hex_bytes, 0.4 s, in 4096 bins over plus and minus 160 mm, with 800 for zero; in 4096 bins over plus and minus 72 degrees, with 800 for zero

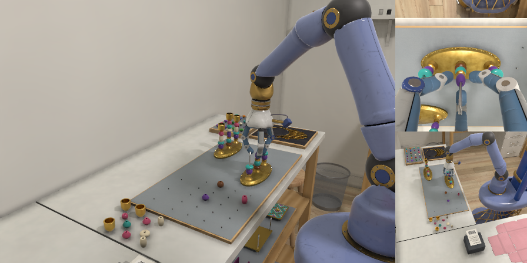R 200 413 979, 0 100 0, -89 0 -46, 29, tips 0 -22 146, 19 11 146, -19 11 146. Base. Camera 1330, 0 33 94, 100 0 0

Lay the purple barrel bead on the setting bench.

7F6805864800800800CC4800800800800800800800800800800800800
